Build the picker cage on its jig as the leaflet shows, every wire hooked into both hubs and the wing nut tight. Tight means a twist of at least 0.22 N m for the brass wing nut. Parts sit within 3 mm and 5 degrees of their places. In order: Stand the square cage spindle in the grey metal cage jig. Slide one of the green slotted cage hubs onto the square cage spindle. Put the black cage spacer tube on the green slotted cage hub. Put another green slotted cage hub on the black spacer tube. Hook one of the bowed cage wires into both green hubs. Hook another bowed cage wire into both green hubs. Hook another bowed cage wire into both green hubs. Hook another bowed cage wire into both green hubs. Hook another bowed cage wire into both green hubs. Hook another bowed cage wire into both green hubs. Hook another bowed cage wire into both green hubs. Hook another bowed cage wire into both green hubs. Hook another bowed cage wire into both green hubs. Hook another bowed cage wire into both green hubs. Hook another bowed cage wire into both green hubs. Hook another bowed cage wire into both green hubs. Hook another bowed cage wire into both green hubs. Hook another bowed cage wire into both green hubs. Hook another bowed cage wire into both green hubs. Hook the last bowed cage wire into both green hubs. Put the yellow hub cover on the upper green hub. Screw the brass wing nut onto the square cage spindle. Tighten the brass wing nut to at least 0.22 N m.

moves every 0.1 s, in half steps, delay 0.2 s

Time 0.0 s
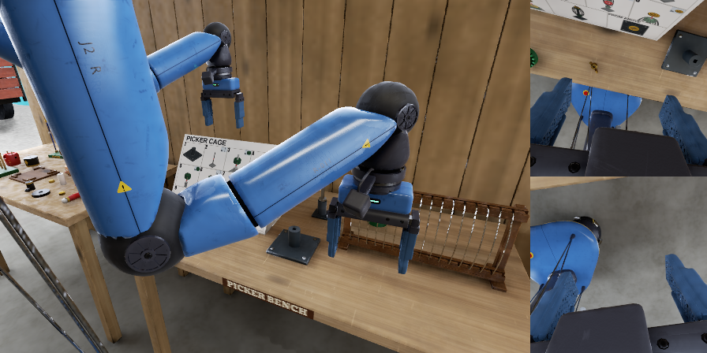C523 R538576342500600500592500460094e467543317 L469548460500600500592500460094e413510406

hold
B501500500
B505498500
B509496500
B514495500
B518494500
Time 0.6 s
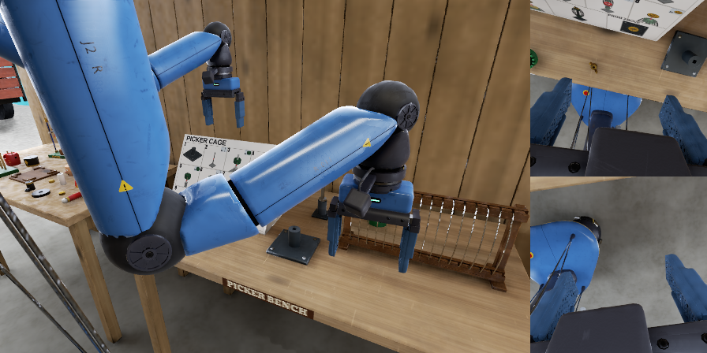C523 R539576343500600500592500460094e467543317 L469548461500600500592500460094e414510407

B522492500
B526491500
B529490500
B531489500
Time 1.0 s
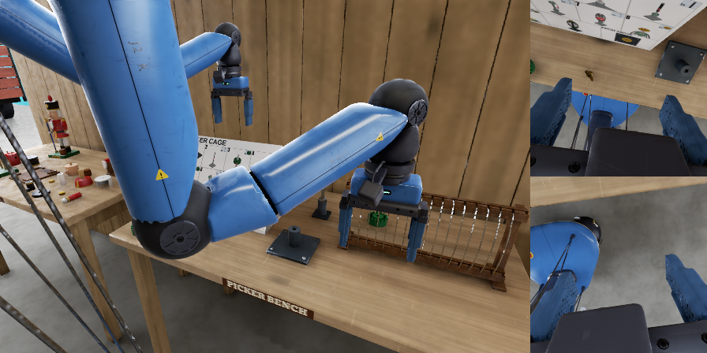C523 R546576350500600500592500460094e473543323 L476548468500600500592500460094e419510413

B532489500
B533489500
L500500500 B534488500
B535488500
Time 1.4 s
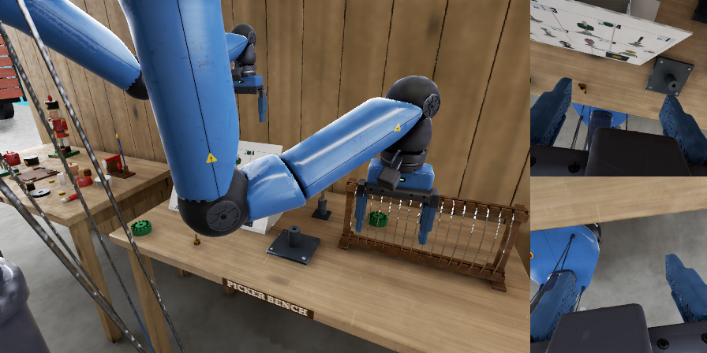C523 R556576361500600500592500460094e483543334 L486548479500600500592500460094e429510424

B534488500
B533488500
B531489500
B529490500
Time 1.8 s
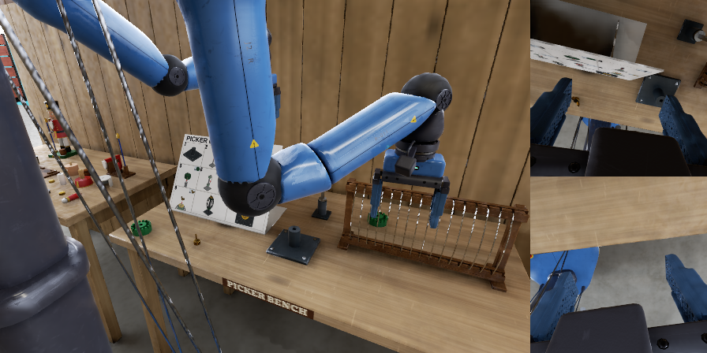C523 R567576373500600500592500460094e494543346 L497548491500600500592500460094e440510436

B525491500
B522492500
B518494500
B514495500
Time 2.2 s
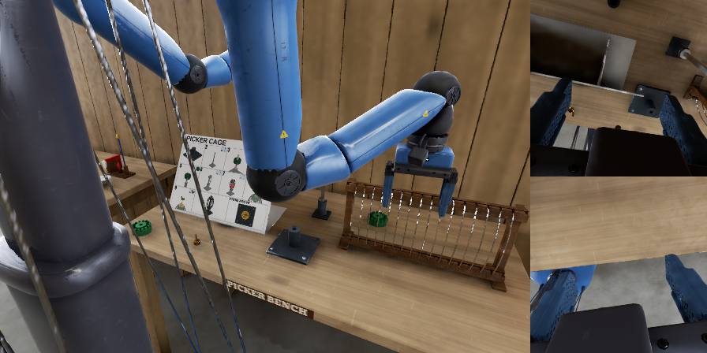C523 R576576383500600500592500460094e503543356 L506549501500600500592500460094e450510446

B509497500
B505498500
hold
hold
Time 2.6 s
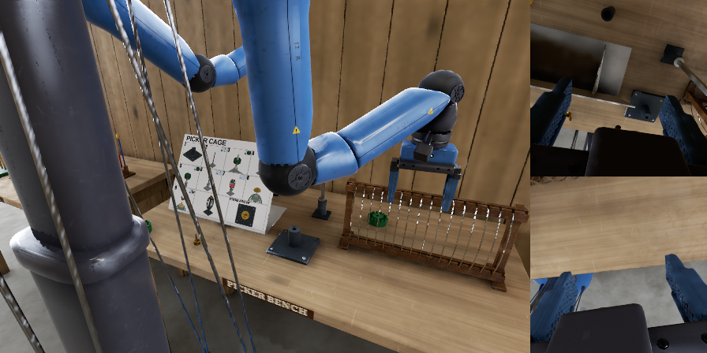C523 R580576387500600500592500460094e508543361 L510549505500600500592500460094e454510451

hold
hold
hold
hold
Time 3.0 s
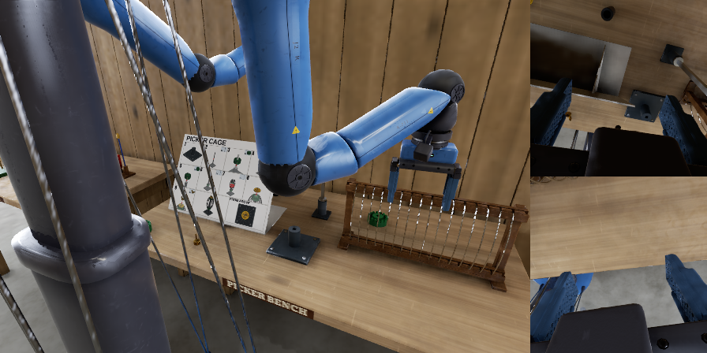C523 R580576387500600500592500460094e508543361 L510548504500600500592500460094e455510451

R498498506500500500460 L489502500501502498500
R494494509503500499460 L475502499503504497500
R490490513505502498460 L459502501506508496500
R488488519508502497463 L445502502507510494500
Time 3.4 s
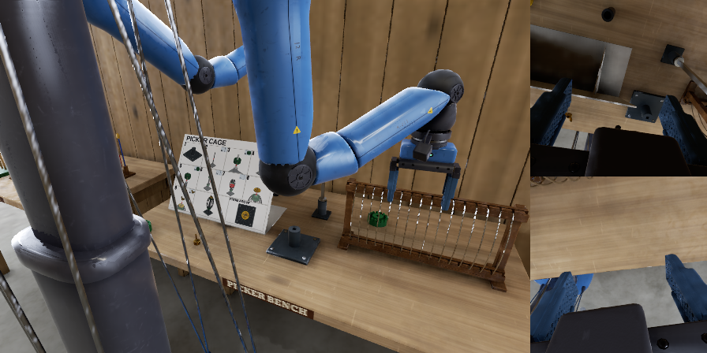C523 R580576388500600500592500460094e508543361 L509549505501600501591499459094e454511451

R487484527508502497500 L429504504509514493500
R485482533508502497500 L416504505512516492500
R483480538510502496500 L408506504512518492500
R481478542513502494500 L404506503513520490500
